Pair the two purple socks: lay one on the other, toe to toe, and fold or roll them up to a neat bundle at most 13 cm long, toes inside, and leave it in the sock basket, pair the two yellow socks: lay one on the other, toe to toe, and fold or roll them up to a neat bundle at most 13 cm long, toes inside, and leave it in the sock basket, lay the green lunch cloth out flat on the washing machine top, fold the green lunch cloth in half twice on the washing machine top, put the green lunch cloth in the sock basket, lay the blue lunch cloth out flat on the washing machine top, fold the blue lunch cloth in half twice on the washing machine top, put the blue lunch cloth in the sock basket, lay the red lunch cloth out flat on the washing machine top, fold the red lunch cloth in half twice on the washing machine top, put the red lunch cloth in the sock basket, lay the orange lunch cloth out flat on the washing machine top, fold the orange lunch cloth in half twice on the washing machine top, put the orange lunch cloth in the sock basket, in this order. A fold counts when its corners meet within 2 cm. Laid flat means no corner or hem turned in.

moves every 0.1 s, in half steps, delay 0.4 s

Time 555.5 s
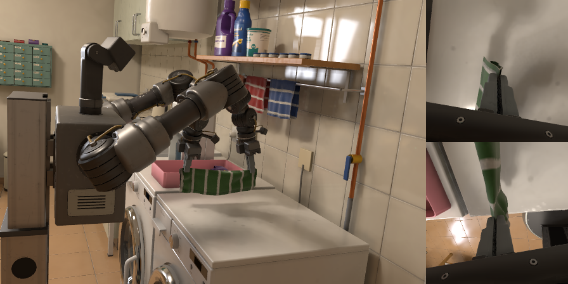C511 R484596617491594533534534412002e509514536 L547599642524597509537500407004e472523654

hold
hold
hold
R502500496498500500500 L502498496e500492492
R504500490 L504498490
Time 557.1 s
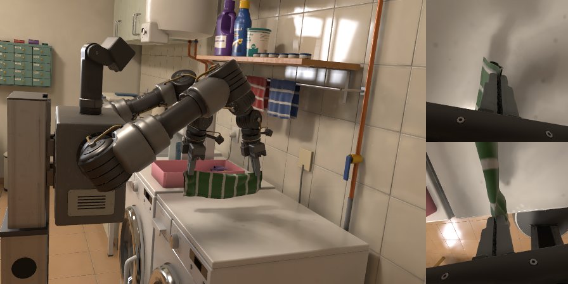C511 R489596605493596526535527410002e511510528 L552598629525596510537500407004e477522643

R518502454492500498500e502486474 L518502452500500498500
R518504450492500496500 L520504448500500498500
R520506446492500496500 L522506446500500496500
R522506444492500496500 L522508444
R522508446490500498500 L522510444502500496500
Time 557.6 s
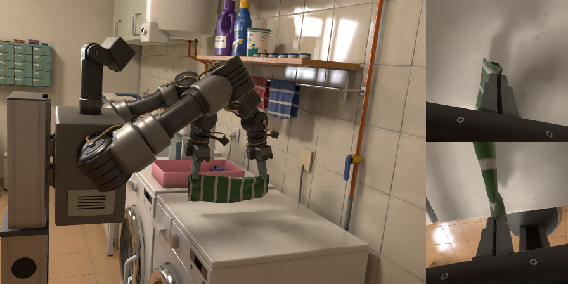C511 R493596594496598520535521409002e513509522 L556598619527596511537500407004e481523634

R520510450490500498500 L520512450
R516510458492500496500 L516512458
R512510468492500496500 L512512470500500498500
R508512478492500496500 L508512480
R504512490492500498500 L504512492
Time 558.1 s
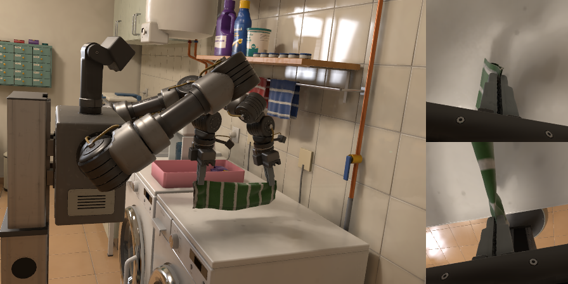C511 R499598579498599513536512407002e515506513 L562600603529595512537500407004e485528618

R500514500494500498500 L500512500
R498514506494500498500 L498514506498500500500
R496516508494500496500 L496516508
R494516510494500496500 L496516512496500500500
R494514512 L496514512496500500500
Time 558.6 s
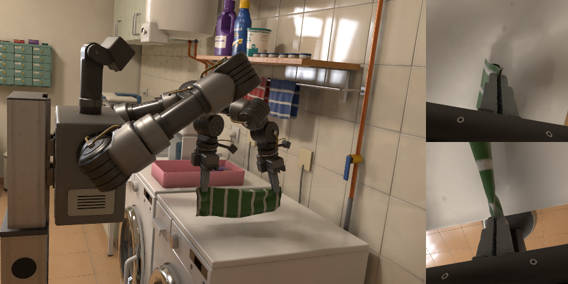C511 R501600573501600507536506407002e515507512 L564603598530595512537500407004e487531613

R496508508498500500500 L496508508
L498504502
hold
R500500500
hold
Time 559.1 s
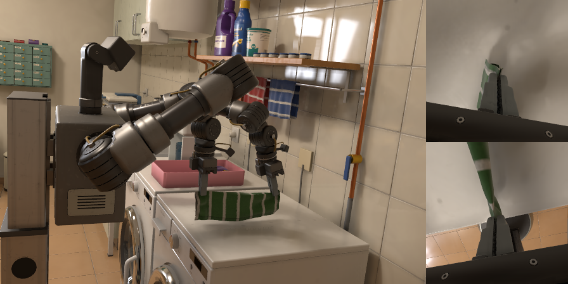C511 R500604575503600502536501407002e514508519 L564607600530595510537498407004e487532618

hold
Re508512500
Re522532500
Re532548500
Re532552502 L500500500
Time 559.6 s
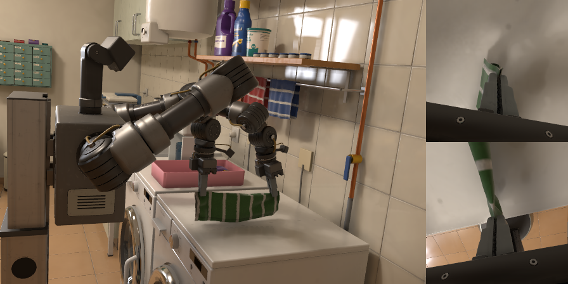C511 R500605576503600502536501407002e514508520 L563607600530595510537498407004e487532619

R498506504e520540510 L498506504498500500500
R496510510498500498500e506522520 L494510510
R492514516 L492514516496500500500
R492514520 L492514518494500500500
R492514522 L492514520494500502500
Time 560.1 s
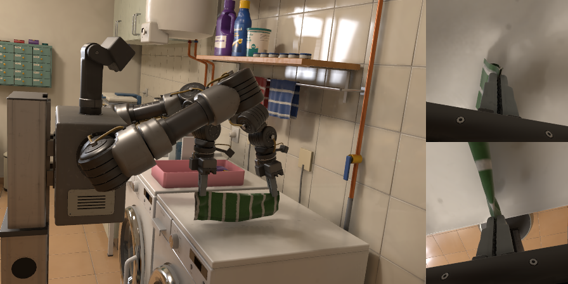C511 R500605576503600502536501407002e520517519 L563608600530595510537498407004e487532619

R492512524 L492512522494500502500
R488512524 L490512524492502502500
R488512526 L490512526492502500500
R488514528 L490512526490500500500
R490514528 L490514524490500502500
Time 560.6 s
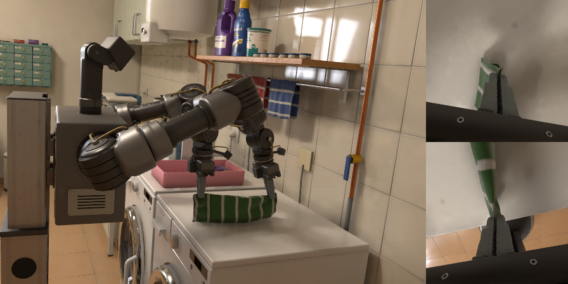C511 R499608580503600501536500407002e520521526 L562611604529595506537494407004e486534627

R490514526 L490514524490500502500
R490516524 L490514522492500502500
R488518526 L490514522492500500500
R488518526 L490516522490502500500
R490518526 L490516524490502500500
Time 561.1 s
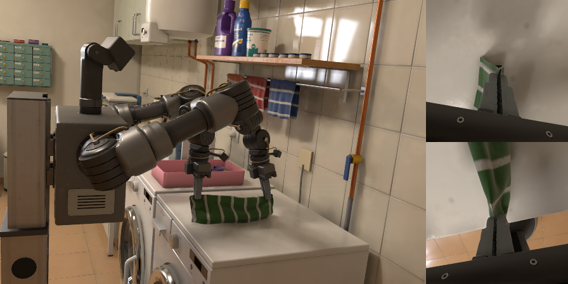C511 R496611587503600501536500407002e517524533 L559614611528596498536488408004e484536638

R490520526498500500500 L490516524490500500500
R490520524 L492516522490500500500
R490518524 L492518522488500500500
R490518524500500498500 L490516522490502500500
R490518524 L490514520490502500500
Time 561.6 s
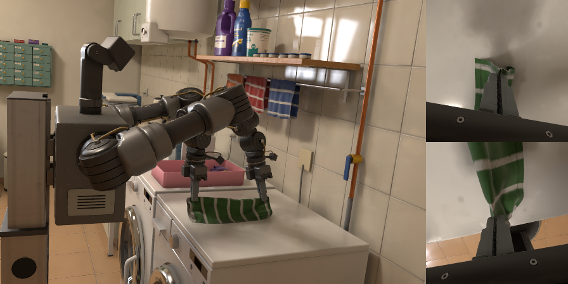C511 R494616593503600501536500407002e515527539 L557618616528596491536482408004e482538646

R490518524498500498500 L490514520488500500500
R490518524 L492516522488500500500
R490520526498500500500 L492516522488502498500
R488522526498500500500 L492516524488502498500e482514534
R488520526498500498500 L490518522486502498500
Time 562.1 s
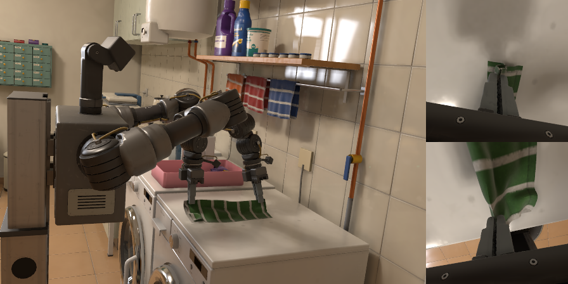C511 R491621600504600500536499407002e511531548 L555622622527594482535473410004e478543658

R490520524498500498500 L490516522486502498500
R490518522 L490514520488500498500
R492516520498500500500 L492512516490500498500
R494512514e480500518 L494510512492500500500
R496508510e480492514 L498506508494500500500
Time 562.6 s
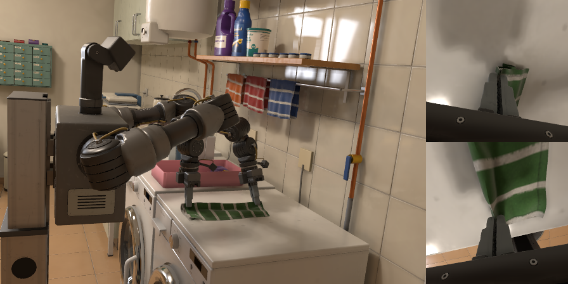C511 R488626606505600498536496407002e506535555 L552627628528592472534463413004e474548666

R498502506500500498500 L500502504
hold
hold
hold
R500496500502500502500 L498498502502500500500
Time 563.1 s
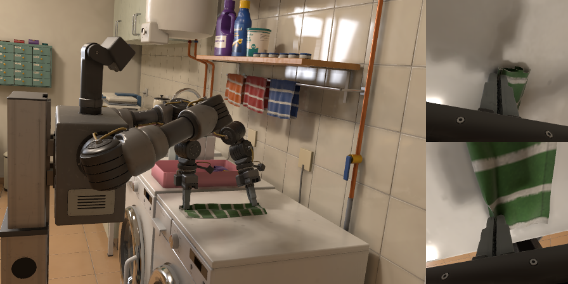C511 R487630610505600496536495407002e502536559 L551629631529589465533456416004e472551670

R498492502 L498494502504500502500
R498486502506500502500 L498488504508500504500
R498482504510500504500 L498482506512500504500
R500476504512500504500 L496478508516500504500
R498474506512500506500 L496478508518500506500
R496474508512500506500 L496476510520500506500
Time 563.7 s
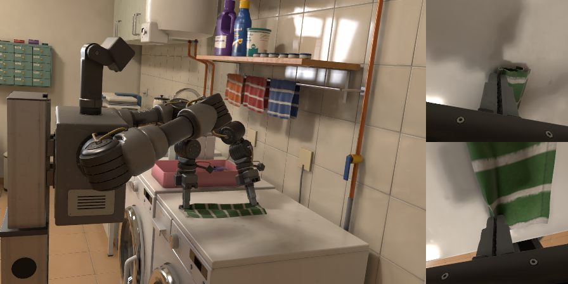C511 R487628611504600498536496407002e503535558 L551629632528590466534458416004e472549669

R496474508514500506500 L494476512520500506500
R496474508514500504500 L494476514520500506500
R496474508514500504500 L494478514518500506500
R494474512512500506500 L494476516518500506500
R496472514512500506500 L492474520520500506500
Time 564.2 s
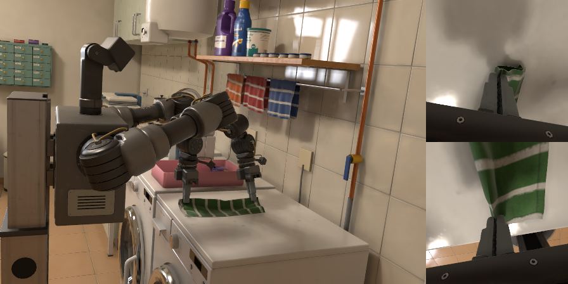C511 R486623612501600507536506407002e507533553 L550624634524594478535470411004e474543665

R494472516514500506500 L492472520522500506500
R492472518516500506500 L492472520522500506500
R492472518516500506500 L492472520522500506500
R492470518514500506500 L492472522522500506500
R492472520514500506500 L490474524524500506500
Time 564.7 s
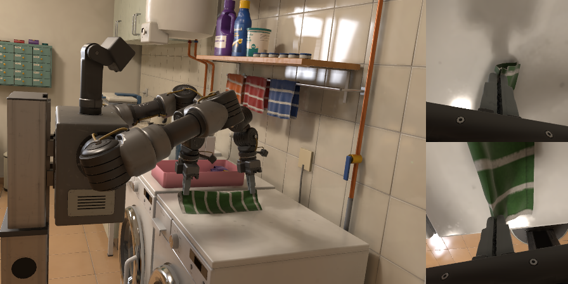C511 R485616615496598520535520409002e511531547 L548617638519598496536489407004e476534656

R492474522514500506500 L490476524524500506500
R492476520516500506500 L490478522522500506500
R492476518516500506500 L490480522522500506500
R492478520516500506500 L490480524524500506500
R490480522514500506500 L490482524524500508500
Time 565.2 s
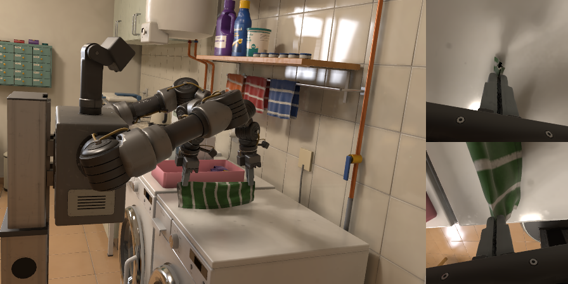C511 R483609620491594532534533412002e514531543 L546610644515598515536509407004e478528648

R490480526516500506500 L490482526526500508500
R490480526518500506500 L490482526528500508500
R490482526518500506500 L490482526528502508500
R490482524516500506500 L490484524526502508500
R490484524514500506500 L490486522524500508500
